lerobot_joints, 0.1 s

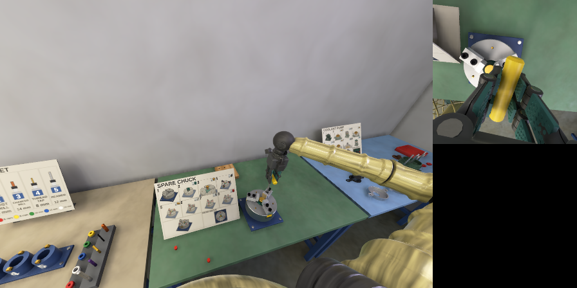R joints 137 95 42 126 86 91 52, 501 -514 256, 0 0 -100, -32 -95 0, 20. Torso joints 787. Base. Camera 132 -36 834, 76 -33 -57, -40 -92 0
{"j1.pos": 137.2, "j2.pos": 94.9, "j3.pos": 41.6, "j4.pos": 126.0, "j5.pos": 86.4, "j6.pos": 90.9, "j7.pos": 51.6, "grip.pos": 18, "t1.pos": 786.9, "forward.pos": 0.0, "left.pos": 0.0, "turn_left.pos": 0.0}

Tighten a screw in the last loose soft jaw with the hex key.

{"j1.pos": 137.3, "j2.pos": 94.4, "j3.pos": 41.4, "j4.pos": 125.7, "j5.pos": 87.0, "j6.pos": 90.7, "j7.pos": 74.1, "grip.pos": 0, "t1.pos": 787.0, "forward.pos": -0.1, "left.pos": 0.0, "turn_left.pos": 0.0}
